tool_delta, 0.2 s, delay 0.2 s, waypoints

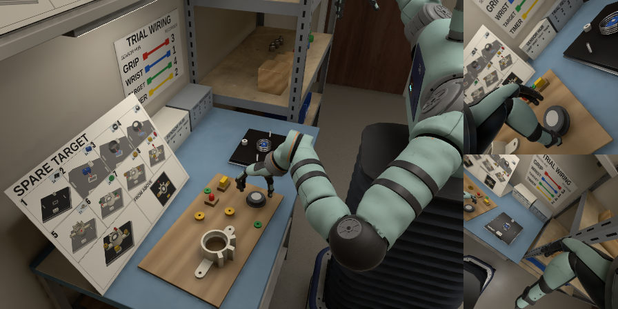R 350 278 1018, 30 94 -17, -81 34 48, 81, tips 13 -10 103, 18 89 104, 3 90 105. L 64 661 701, 0 100 0, 93 0 -37, 66, tips 12 0 105, 20 -78 105, 5 -78 105. Base. Camera 712, 0 61 79, 100 0 0

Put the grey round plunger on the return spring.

R499500500498500499500t500500500i500500500m500500500 L501499523500501500501t500501500i500501500m501500500 B500500500
